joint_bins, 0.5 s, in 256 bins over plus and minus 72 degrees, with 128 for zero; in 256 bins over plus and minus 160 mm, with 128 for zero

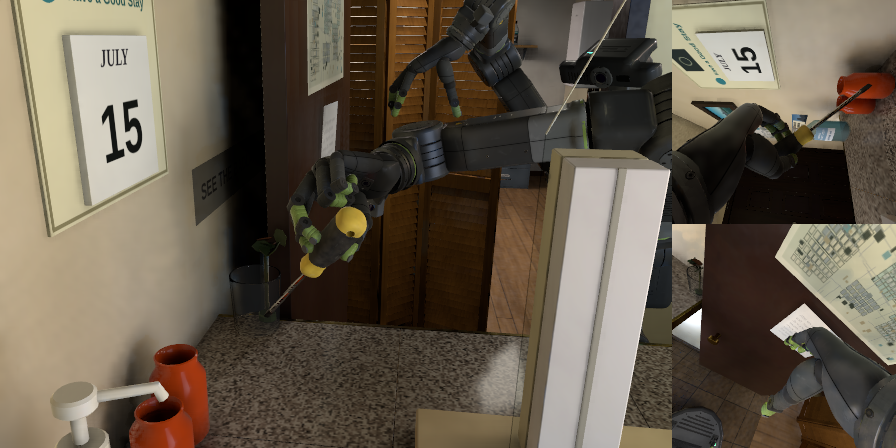R joints 144 9 -85 79 -76 100 -107, 367 42 1388, 0 0 -100, 100 0 0, 96, tips 15 -12 123, 21 106 124, 4 106 125, -13 107 122, -28 104 102. L joints -11 133 9 100 47 -70 47, 475 592 1310, -1 87 -49, -89 -23 -39, 25, tips 16 -25 124, 24 -64 126, 6 -64 125, -10 -43 56, -22 -42 51. Torso joints 330. Camera 387 1175 1522, 13 -94 -31, -99 -13 0

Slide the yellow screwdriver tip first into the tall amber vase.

128 128 128 128 128 128 128 255 128 128 128 128 128 128 128 128 128 128 128 128 128 128 128 119 126 132 111 114 160 102 26 128 128 128 128 128 128 128 128 128 128 128 128 128 128 128 128
